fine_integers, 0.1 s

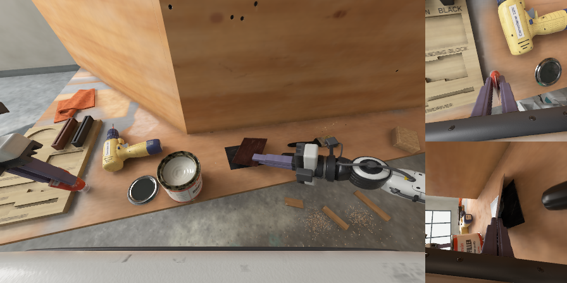R 401 -152 948, 42 79 -44, -21 -39 -90, 0. L 306 411 984, 4 -19 -98, 18 -96 20, 15. Base. Head 0 52. Camera 145 0 1365, 62 0 -78, 0 -100 0
40053,-15188,94848,-19839,4947,-3105,16,30573,41133,98380,29305,2740,304,1535,0,0,0,2,9006

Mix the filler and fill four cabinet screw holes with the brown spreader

40053,-15300,94655,-19923,4959,-3072,0,30607,41149,98368,29302,2744,298,1083,-5,1,3,3,9004
